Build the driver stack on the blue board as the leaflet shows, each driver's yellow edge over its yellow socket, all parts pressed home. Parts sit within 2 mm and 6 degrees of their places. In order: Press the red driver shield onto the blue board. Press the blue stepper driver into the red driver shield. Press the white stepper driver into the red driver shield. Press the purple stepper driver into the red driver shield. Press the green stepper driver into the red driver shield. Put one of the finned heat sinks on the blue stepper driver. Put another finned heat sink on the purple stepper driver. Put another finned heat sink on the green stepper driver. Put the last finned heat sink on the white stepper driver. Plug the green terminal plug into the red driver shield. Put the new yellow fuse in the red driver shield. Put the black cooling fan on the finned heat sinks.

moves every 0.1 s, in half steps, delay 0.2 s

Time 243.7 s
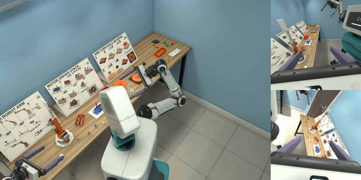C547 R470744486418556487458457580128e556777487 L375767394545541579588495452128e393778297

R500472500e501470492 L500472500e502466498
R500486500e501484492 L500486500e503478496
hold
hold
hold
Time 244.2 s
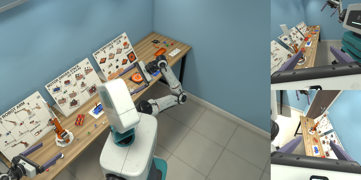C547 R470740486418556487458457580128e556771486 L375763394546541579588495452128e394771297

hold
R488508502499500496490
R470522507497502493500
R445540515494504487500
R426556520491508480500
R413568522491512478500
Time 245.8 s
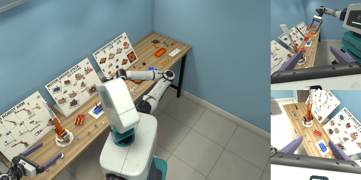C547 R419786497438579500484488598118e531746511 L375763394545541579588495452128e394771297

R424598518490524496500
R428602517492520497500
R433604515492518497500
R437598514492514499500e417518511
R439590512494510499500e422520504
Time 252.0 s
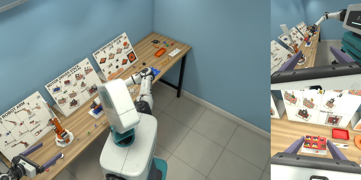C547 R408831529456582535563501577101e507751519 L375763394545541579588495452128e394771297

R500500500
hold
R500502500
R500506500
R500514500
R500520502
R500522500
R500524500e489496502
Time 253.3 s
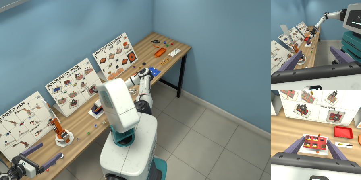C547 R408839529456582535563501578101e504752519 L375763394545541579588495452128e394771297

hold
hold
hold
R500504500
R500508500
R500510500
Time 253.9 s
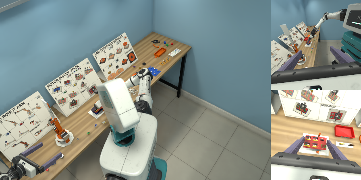C547 R408841529456582535563501578101e503753519 L375763394545541579588495452128e394771297

R500510500
R500510498
R500510500
R500510500
R498508500
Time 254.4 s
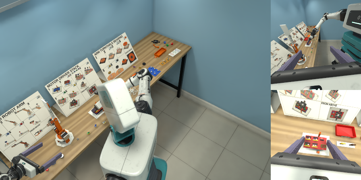C547 R408844529456582535563501577101e502753519 L375763394545541579588495452128e394771297

R500512500
R500516500
hold
R498516500
hold
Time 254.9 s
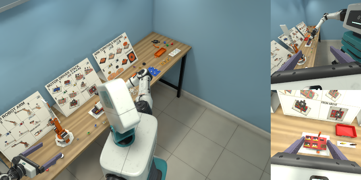C547 R408844529455582536563501577101e502754519 L376763393545541579588495452128e394771297

hold
R500508500
R500502500
R500500500
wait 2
R500500500500500500514
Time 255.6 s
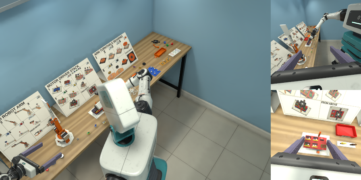C547 R408844529456582535563501577101e502754519 L375763394545541579588495452128e394771297

R500500500500500500509
hold
hold
hold
hold
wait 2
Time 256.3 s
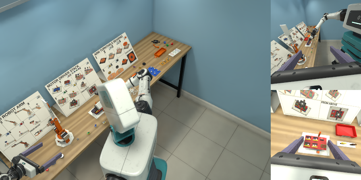C547 R408844529456582535563501577110e502754519 L375763394545541579588495452128e394771297

R500484500
R500462498500500500460
R501434492500498500460
R505418481498492498460
R513430447498478498500
R520454412499466496460
R526478389497456493460
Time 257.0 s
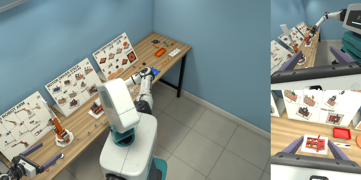C547 R409829526454583533559501580097e510749518 L375763394546541579588495452128e394771297

R528494375497450493464
R528506377497452495500
R524518390497458495500
R508534428499472496500
R490546464498484498500
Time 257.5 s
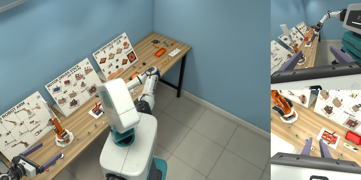C547 R416826496449585511522500598032e516748517 L375763394546541579588495452128e394771297

R484542489
R486528498
R492516501
R494512501
hold
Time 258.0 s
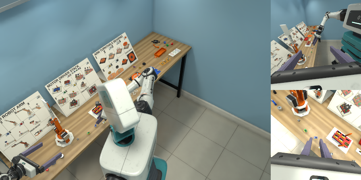C547 R414835488449586505511501599032e510751518 L375763394545541579588495452128e394771297

hold
hold
R494510501500496498500
R486520502500494498500
R481532503500492498500
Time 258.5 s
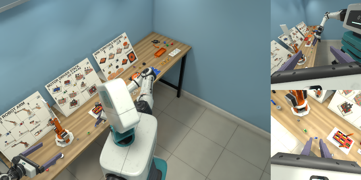C547 R413837489450586505510501599032e508752518 L375763394545541579588495452128e394771297

R479538503500488498500e467506503
R477538502498488498500
R477530502500492500500
R486526500
R492518501
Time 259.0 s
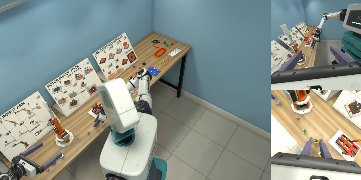C547 R407846489451587500502501600032e500754519 L375763394545541579588495452128e394771297

R494512501
R496506501500500500500
R498502500
hold
R500500500500500500478
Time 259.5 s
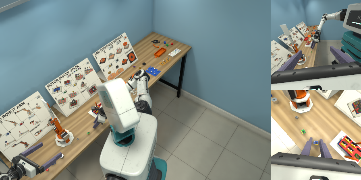C547 R405849489451587500501501600032e498755519 L375763394545541579588495452128e394771297

hold
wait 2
R500498500
R500492500
R500482502
R500470502
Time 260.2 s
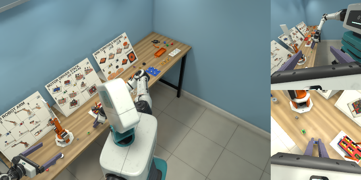C547 R406849489451587500501501600019e498755519 L375763394545541579588495452128e394771297

R498464500
R498468500
R500478500
R500488500
hold
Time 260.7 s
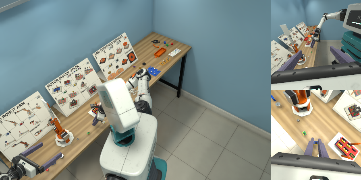C547 R405841489451587500501501600019e501753519 L375763394545541579588495452128e394771297

hold
hold
R500482500
R500462502
R498444514500506500500
R497438534500516500500
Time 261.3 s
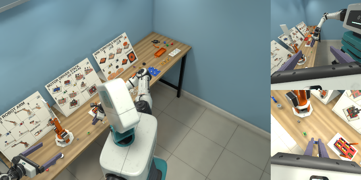C547 R405837489451587500501501600019e503752519 L375763394545541579588495452128e394771297

R496452572500534500500
R496472611500550500500
R497488631500558500500
R499498632500558500500
R502514612502550500500
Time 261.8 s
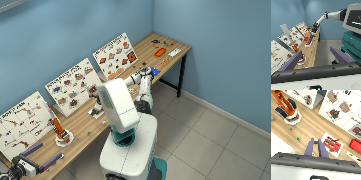C547 R405825508453587514530501595019e506749519 L375763394545541579588495452128e394771297

R502530587502540500500
R502542553502524500500e479504503
R500546522502510500500e482504501
R499536506e490506500
R500526500e492504501
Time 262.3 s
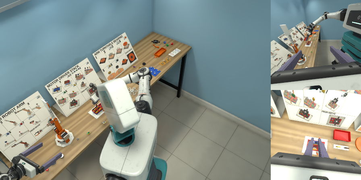C547 R405832531461587530562501578019e501751519 L375763394545541579588495452128e394771297

R500516500
R500510500
R502508498
R500504500
R500502500
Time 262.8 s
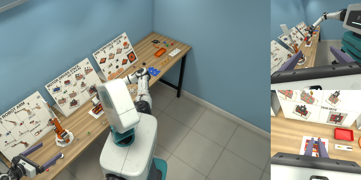C547 R405838532461587530563501578019e500752519 L375763394545541579588495452128e394771297

hold
hold
R500504500
R498508500
R498510498
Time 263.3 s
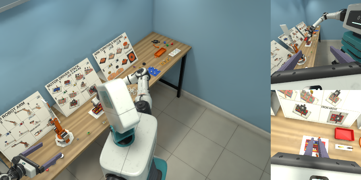C547 R405838532461587530562501578019e500752519 L375763394545541579588495452128e394771297

R498510498
R500510500
R500510500
R500512498
R500510498
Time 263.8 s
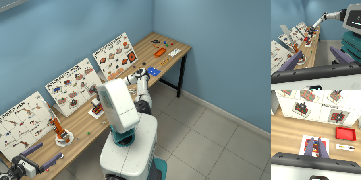C547 R405841531461587530563501578019e499753519 L375763394545541579588495452128e394771297

R500510498
hold
hold
R500504498
R500500498
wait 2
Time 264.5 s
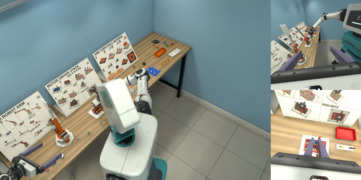C547 R405841532461587531562501578019e499753519 L375763394545541579588495452128e394771297

R500500498498500500514
R500502498498500500506
hold
hold
hold
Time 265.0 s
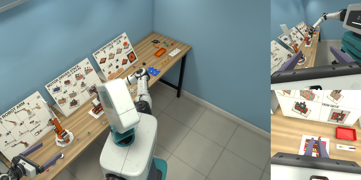C547 R405842531461587530562501578033e499753519 L375763394545541579588495452128e394771297

hold
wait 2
R498484500
R500464500500500500507
R500440498
R502428488500496498500
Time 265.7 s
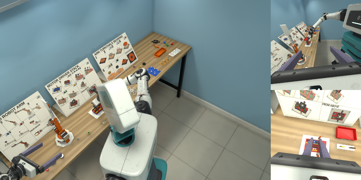C547 R404839531461587530562501578025e500752519 L375763394545541579588495452128e394771297

R510438465498490498500
R520460438496484497500
R538482415498484498500
R553496399498484498500
R565504397500486498500
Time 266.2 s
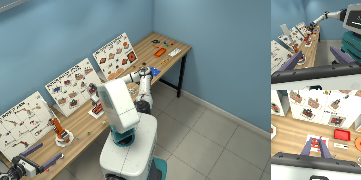C547 R408825521460588525555501583032e507749519 L375763394546541579588495452128e394771297

R572508404500490500500
R570516418500492502500
R562524433500494502500
R535534459500496502500
R509540481
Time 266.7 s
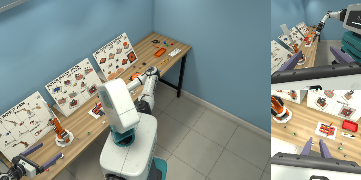C547 R426827496457587522546501589032e518748516 L375763394546541579588495452128e394771297

R497536495
R493526503
R493516503
R494510501
hold
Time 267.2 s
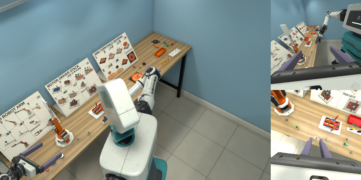C547 R428835493456587521545501589032e515750517 L375763394545541579588495452128e394771297

hold
hold
R495510505500506500500
R489522508500514500500
R484534510500524500500
R482538511500530500500e430520507
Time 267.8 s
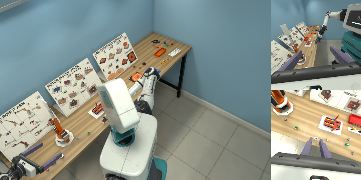C547 R427837494457587523548501588032e511751518 L375763394545541579588495452128e394771297

R482538511500528500500
R482532511502522500500
R491528507500512500500
R493518507500504500500
R495510505
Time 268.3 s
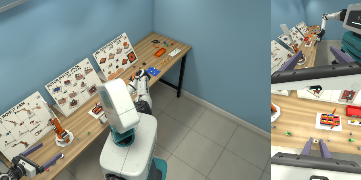C547 R422847496463587532567501574032e497756519 L375763394545541579588495452128e394771297

R497506504
R500504502
hold
hold
R500500500500500500478
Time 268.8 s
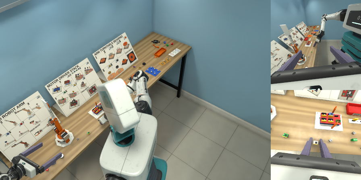C547 R421850498463587532567501574032e496757519 L375763394545541579588495452128e394771297

hold
hold
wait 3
R500498500
R500492500
R498482500
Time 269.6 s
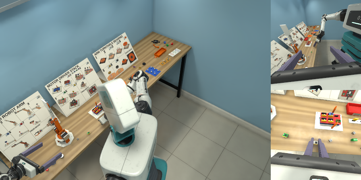C547 R421849498463587532567501574019e496757519 L375763394545541579588495452128e394771297

R500472500
R500466500
R500470498
R500478500
R500488500
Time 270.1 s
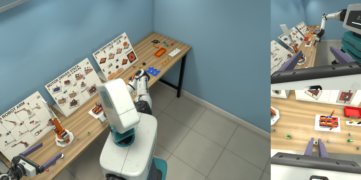C547 R421842497463587532567501574019e498755519 L375763394545541579588495452128e394771297

hold
R500500500
hold
R500498500
R500484500
R500466502
R494448509
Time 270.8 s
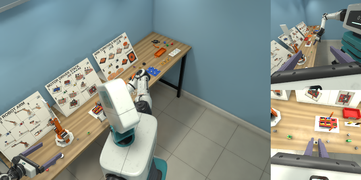C547 R421839497463587532567501574019e500754519 L375763394545541579588495452128e394771297

R491436521500498500500
R479448551500496500500
R471468580500496500500
R464486597500494500500
R464500599500494500500
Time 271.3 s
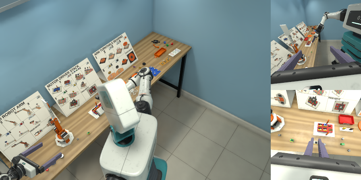C547 R418827505463587532566501575019e507750519 L375763394545541579588495452128e394771297

R473520581
R481538554502496502500
R490546527
R496544510
R500532502
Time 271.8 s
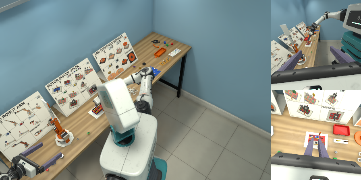C547 R410833526461587530563501578019e506750519 L375763394545541579588495452128e394771297

R502520500
R502512500
R500510500
hold
R500504498
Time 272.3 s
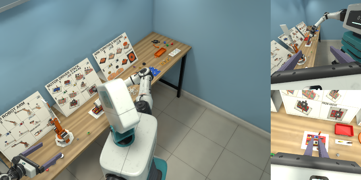C547 R410838527461587530562501578019e504752519 L375763394545541579588495452128e394771297

hold
hold
hold
R502504500
R502506500
R502508502
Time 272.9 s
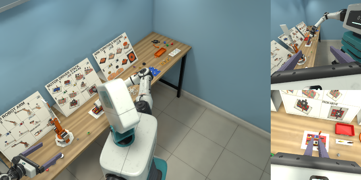C547 R410839527461587530562501578019e504752519 L375763394545541579588495452128e394771297

R500510500
R500510498
R500510498e492498501
R502512500e492496501
R502512500
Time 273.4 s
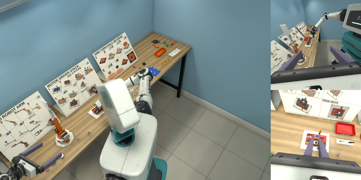C547 R410842527461587530563501578019e503752519 L375763394546541579588495452128e394771297

hold
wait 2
R502504498
R500502498
hold
hold
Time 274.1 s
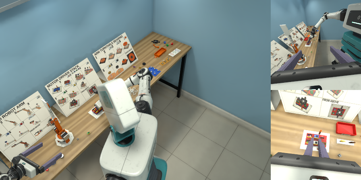C547 R410842527461587530563501578019e503752519 L375763394545541579588495452128e394771297

R500500498498500500515
R502502498498500500506
hold
hold
R500498502
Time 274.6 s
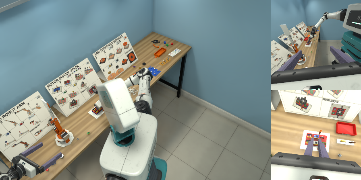C547 R411842527461587530562502578034e503752519 L375763394545541579588495452128e394771297

hold
hold
hold
R500488500 L502494498498496502500
R500472500 L508486499495488503500
R502452500 L520466501487470506500
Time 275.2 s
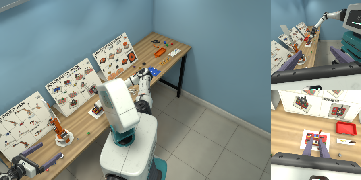C547 R411842527461587530563501578025e503751519 L375763394545541579588495452128e394771296

R502438500 L530448501478454511500
R502438500 L537440498474446510500
R502452500 L537442496472444508500
R500470500 L539444496471444503500
R498484502 L543446497472444499500
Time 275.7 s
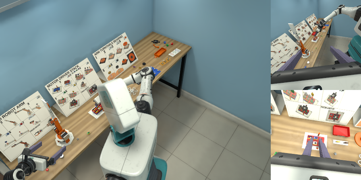C547 R411828527461587530563502578025e508749518 L382751394511558581599497488128e397756284

L545446495472442496500
L544448493473442492500
L537458494477450492500
L527470494483464493500
L517482497489478494500
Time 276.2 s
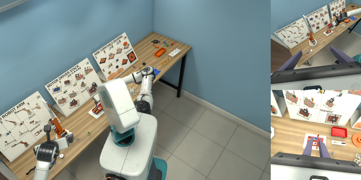C547 R411825527461587530563502578025e508749518 L394736393474577558591499542128e392727298

L509492497495490495500
hold
hold
hold
B500500498
